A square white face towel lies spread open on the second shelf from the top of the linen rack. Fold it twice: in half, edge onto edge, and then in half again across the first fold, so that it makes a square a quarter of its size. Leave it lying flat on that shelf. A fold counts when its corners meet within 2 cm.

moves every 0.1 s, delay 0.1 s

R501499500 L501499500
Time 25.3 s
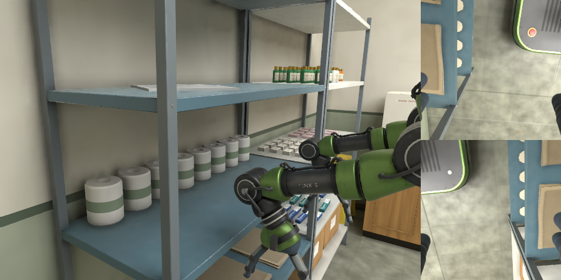C512 R602619496500600500418500557126t500425646i512574647m488574647e653530460 L539619406500600500582500443126t500575645i512426647m488426647e590530370

R501497499 L501497500
R501490499e500491500 L501490500e500491500
R500481499e500482500 L501481499e500482500
R500472500e500474500 L500472499e500474500
R500470500e500472500 L500470499e500472500
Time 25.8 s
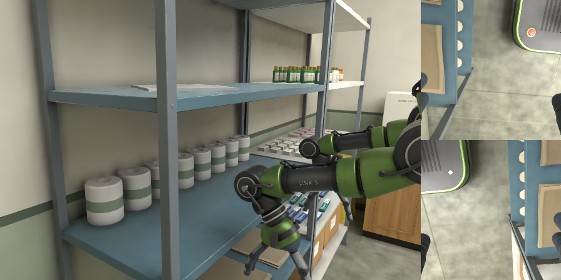C512 R602616496500600500418500557126t500425646i512574647m488574647e654529460 L539616406500600500582500443126t500575645i512426647m488426647e591529370

R501473500e499472501 L500473499e499472501
R501481499e498477501 L501481500e498477501
hold
hold
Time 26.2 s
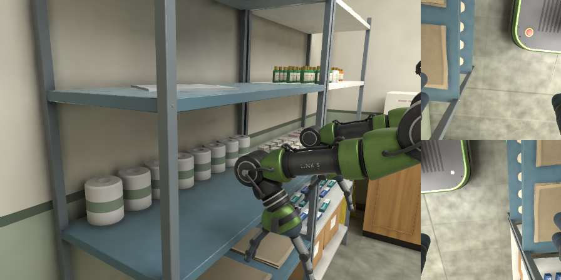C512 R602607496500600500418500557126t500425646i512574647m488574647e654520460 L539607405500600500582500443126t500575645i512426647m488426647e590520370

hold
hold
R506499503502496501500t500508500i500492500m500492500 L502500498501496500500t500491500i500509500m500509500
R511498507503491501500t500512500i500488500m500488500 L504500497503491499500t500488500i500512500m500512500
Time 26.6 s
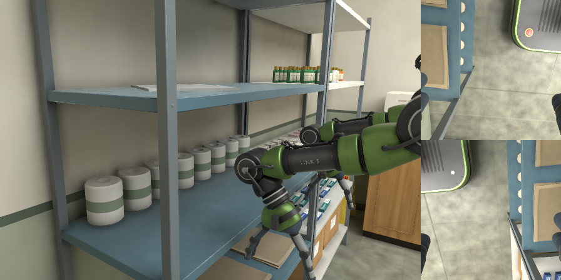C512 R602606496500600500418500557126t500425646i512574647m488574647e653518460 L539606406500600500582500443126t500575645i512426647m488426647e590518370

R519495514506483502500t500511500i500489500m500489500 L506501496505484498500t500489500i500511500m500511500
R524489520508476502500t500510499i500490499m500490499 L506500495506477498500t500489499i500511499m500511499
R528475529511469503500t500511500i500489500m500489500 L503496495508469499500t500489500i500511500m500511500
R529459536512464502500t500511500i500489500m500489500 L499489494510464501500t500489500i500511500m500511500
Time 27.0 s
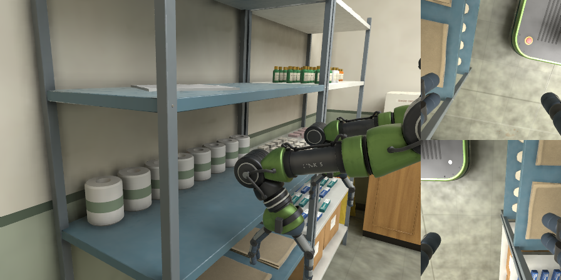C512 R607605500498600505410496544105t500438646i512560647m488560647e658519457 L540607405501600504589501455105t500562646i512440647m488440647e592518368

R526444539513464501500t500512500i500488500m500488500 L492477493512461504500t500488500i500512500m500512500
R522434537513466499500t500511500i500489500m500489500 L487466492513460506500t500488500i500512500m500512500
R516428533512469497500t500511500i500489500m500489500 L480453492513459508500t500489500i500512500m500512500
R512424528512471495500t500511500i500488500m500488500 L476443491514460508500t500488500i500512500m500512500
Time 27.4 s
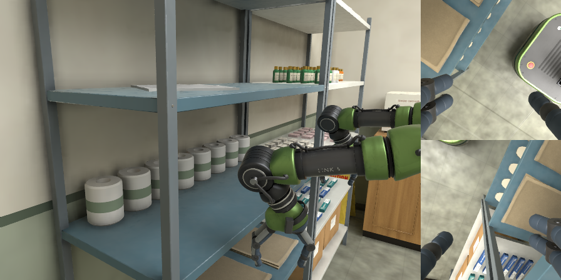C512 R615590512491598516401490505077t500452646i512546647m488546647e667518450 L538601403494599516600506496076t500547646i512454647m488454647e600519364

R508421523512472494500t500511500i500488500m500488500 L474435489514461508500t500488500i500512500m500512500
R504419518512473492500t500512500i500489500m500489500 L473431488516462506500t500496500i500502500m500502500
R499418513511472490500t500507499i500495499m500495499 L473429487518463503500t500493499i500506499m500506499
R494418507511472488500t500503500i500497500m500497500 L473428486520463501500t500496500i500504500m500504500
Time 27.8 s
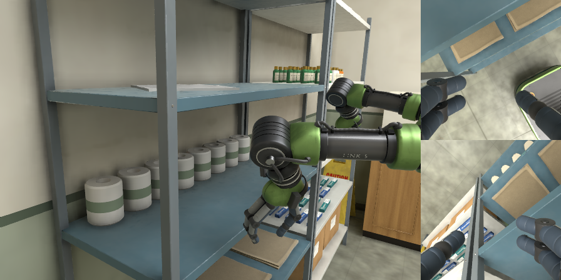C512 R618565521490596525404498472051t500465646i512533647m488533647e672517446 L530581400477594525590511542052t500535646i512466647m488466647e611518362

R488418501511471487500t500506499i500495499m500495499 L473428485522464497500t500493498i500505499m500505499
R483419496511470486500t500513497i500490498m500490498 L474429483525466495500t500485496i500512498m500512498
R477421489511469485500t500503500i500498500m500498500 L475429481527469492500t500497500i500502500m500502500
R472424484511469484500t500496501i500502501m500502501 L477429479528472491500t500493499i500507499m500507499
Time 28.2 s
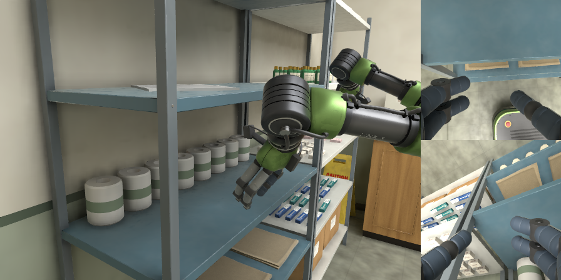C512 R615538522494594534419515443036t500473645i512527646m488527646e671518448 L520558396466588535565495575038t500527644i512472646m488472646e613517365

R465428477511470485500 L479428476528476491500t500507502i500496501m500496501
R460433471510471486500 L482428474528480492500
R455440465508472487500t500499500 L485427473527484493500
R451446461507473489500 L488426474524487494500t500503501
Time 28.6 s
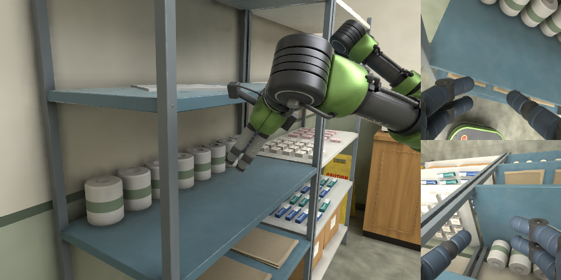C512 R605514517497590544447536423041t500470646i512528647m488528647e664518454 L513534389463578550539464585037t500527645i512473646m488473646e608518368

R447453458506475491500 L491425479519490495500
R444459456505477493500 L492425488513491498500
R442466454503479495500 L489431509501492504500
R440471454501481497500 L483438530490491509500
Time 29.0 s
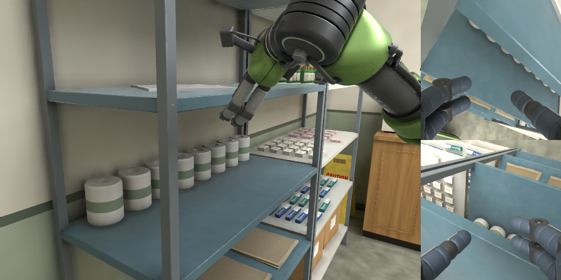C512 R588498504495587549475547415041t500470645i512529647m488529647e648518457 L509510383459567562525443578042t500530646i512471646m488471646e599519366

R439476454500483498500 L473450547482489513500
R437480455499485499500 L464461556480487513500
R436484454498486499500 L455474557483486508500
R436487453498487500500 L448484556488486501500
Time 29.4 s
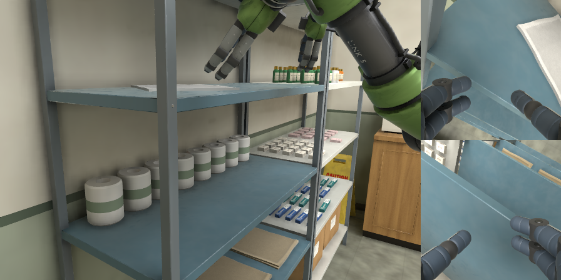C512 R567489489488587549495548413041t500470645i512529647m488529647e630514452 L501493394446570546521458588042t500530646i512471646m488471646e591518364

R436490452497488500500 L444494556494486493500
R436494451497490500500 L443500556498487486500
R437497449496492499500 L445504559501487480500
R439500449496493499500 L448504560503487475500
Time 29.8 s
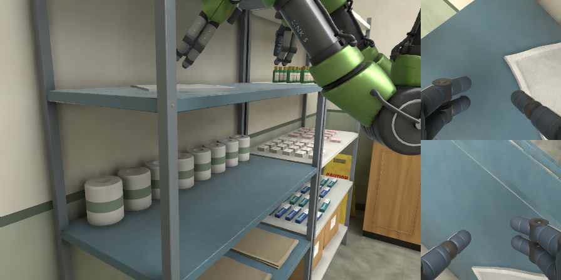C512 R545486473483588545507546412041t500470645i512529647m488529647e615507446 L483489412443577530505467594042t500530646i512471646m488471646e572515369

R444503451496494498500 L454503559505487472500
R449506454496495498500 L460501556505487471500
R458508459497497498500 L469498548505488472500
R466509465497498498500 L476496540504490476500
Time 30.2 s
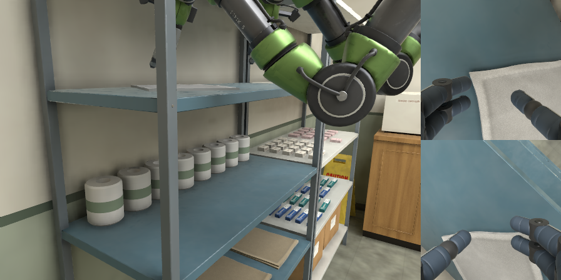C512 R526486457483590540515543411041t500470645i512529647m488529647e603497438 L468491430465590527481465592042t500530646i512471646m488471646e552505380

R475508473 L484495529503492481500
R483506480498499499500 L491495521502494486500
R491504488 L496496512
hold
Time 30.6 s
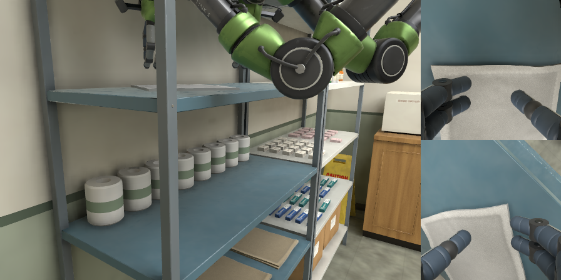C512 R515489447484591538517540410041t500470645i512529647m488529647e597491434 L461490442485595527463469588042t500530646i512471646m488471646e540496387

hold
hold
hold
hold
hold
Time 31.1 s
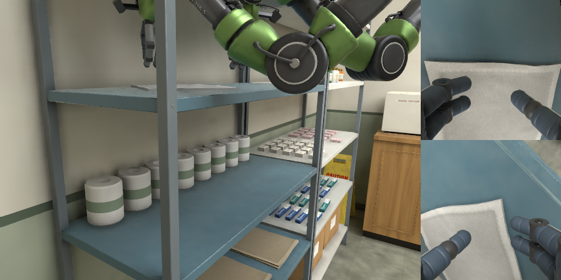C512 R514490445484591537518540410041t500470645i512529647m488529647e596490433 L460490443487595528461470587042t500530646i512471646m488471646e539495388

R503499501 L503499500
hold
hold
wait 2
R501500502497498498500 L504501497498500499500
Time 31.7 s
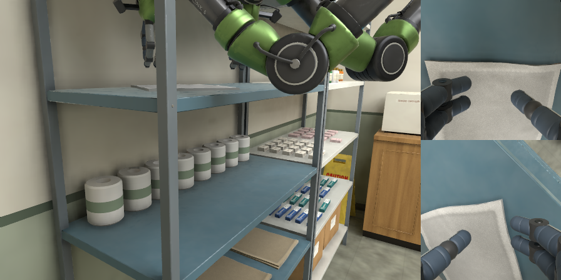C512 R514490445484591537518540410041t500470645i512529647m488529647e597490433 L461490443487595528461470587042t500530646i512471646m488471646e539495388

R500502504494496496500 L506504493496500497500
R498505507489493494500 L509508487492500496500
R497510510485491492500 L512512484489500495500
R496517512483489490500 L514517481487500494500
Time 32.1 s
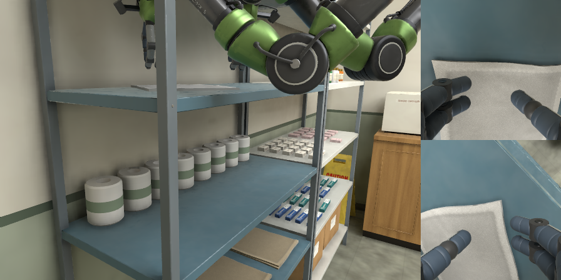C512 R514491446486594532522534409041t500470645i512529647m488529647e596490435 L462491441490596524460474588042t500530646i512471646m488471646e539495388

R496523512482489490500 L514522481487500494500
R497526510484490491500 L512525483488500494500
R498526508487492493500 L510525486490500496500
R499522505491494496500 L507522491493500497500
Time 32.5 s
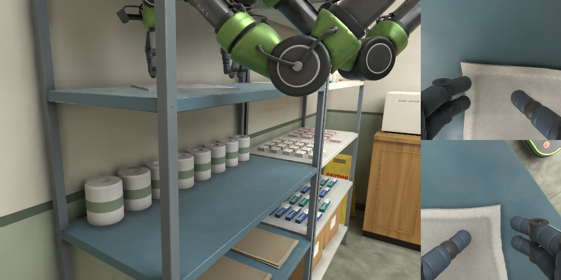C512 R512498449495599512536513408041t500470645i512529647m488529647e594490441 L466498434496599510459489591042t500530646i512471646m488471646e540496387

R500518503495496498500 L506517494
R501511501497498499500 L504510497498500499500
hold
hold
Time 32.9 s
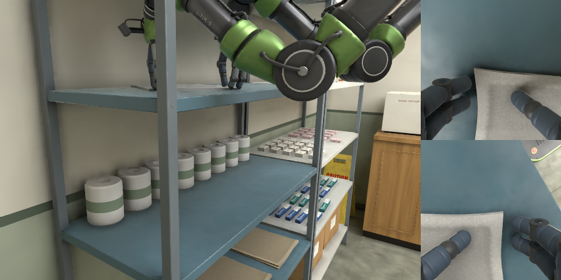C512 R511504450498600504541504409041t500470645i512529647m488529647e595491445 L467505432499600504459496591042t500530646i512471646m488471646e542498387

hold
hold
hold
hold
L502498501
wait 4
R502501501 L502500500
R502502501 L502501500
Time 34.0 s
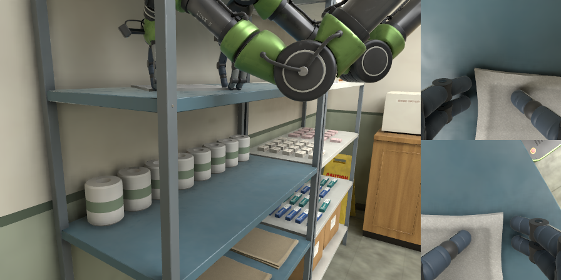C512 R511505450499600503541503409041t500470645i512529647m488529647e595491445 L467505432499600504459496591042t500530646i512471646m488471646e542498387

R502503501 L502502500
R502503500 L502503500
L502503500
hold
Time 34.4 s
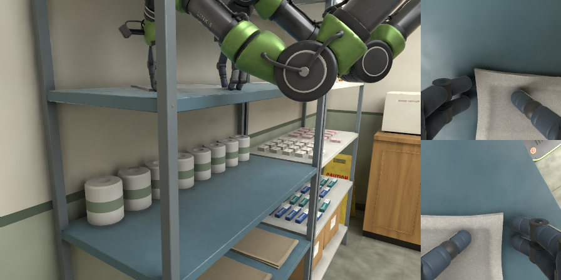C512 R511505450498600503541503409041t500470645i512529647m488529647e595491445 L467505432499600504459496591042t500530646i512471646m488471646e542498387

Rm500501500
R501502501t500502500i500498500m500498500 Lt500497500i500502501m500502501
R501502502t500504499i500497499m500497499 L501502502t500495499i500502500m500503500
R500502504t500509498i500493499m500493499 L500502504t500489497i500507499m500507499
R499502505t500516495i500487497m500488497 L499502506t500482495i500514497m500514497
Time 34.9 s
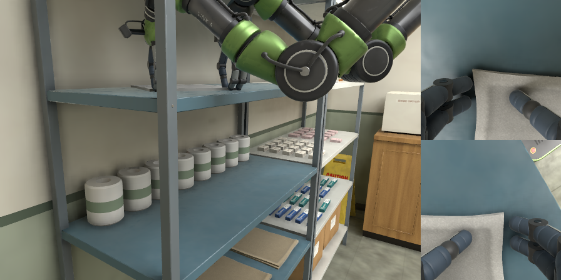C512 R511505450498600503541503409037t500472645i512527646m488527646e595491445 L467505432499600504459496591038t500527645i512472646m488473646e542498387

R499501506t500517495i500487497m500487497 L499502506t500477491i500519494m500519494
R499501506t500520492i500483495m500483495 L499501506t500481492i500517495m500517495
R500500506t500515494i500486496m500486496 L500500505t500487495i500513496m500513496
R501501505t500511496i500489497m500488497 L500499505t500493499i500508499m500508499
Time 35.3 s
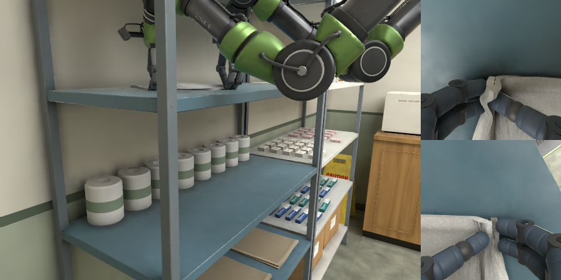C512 R510506452499600503541503409002t500492638i512511642m488511642e594491446 L466506434499600503459496591001t500507638i512489642m488489642e542497388

R501501505t500507499i500492498 L500500504
R500503505i500492498m500492498 L500501505t500491497i500509498m500510497
R499503505t500508497i500491497m500491497 L499503505t500490496i500510497m500511496
R499503506t500510496i500489496m500490496 L499503506t500488495i500511496m500512496
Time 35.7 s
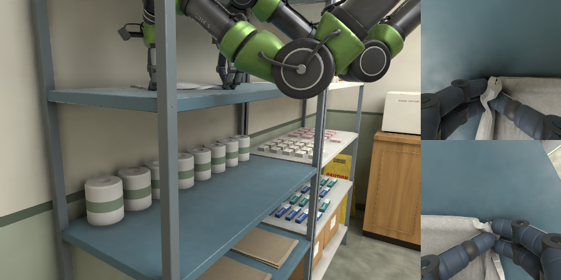C512 R510506454498600503541503409000t500495639i512509643m488508643e594491446 L466506435499600504459496591000t500507640i512490643m488490644e542497388

R499503506m500489496 L499503506i500512496
Ri500488496
Rt500510496 Lt500488494m500513495
Rm500488495 L500503502t500487494i500512495
